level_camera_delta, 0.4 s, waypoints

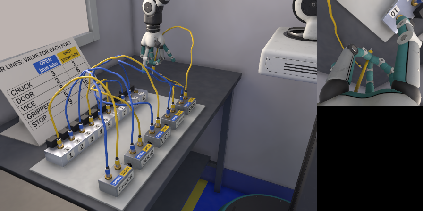R -26 443 1215, 0 100 -1, -73 0 68, 0, tips 0 -7 133, 89 -29 145, 4 4 131, -7 8 132, -99 -33 140. Base. Camera 1442, 0 47 88, 100 1 0

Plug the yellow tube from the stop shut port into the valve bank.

R505440514500578499500t500515485i499500500m493491489r511486487l501501500 B500500500
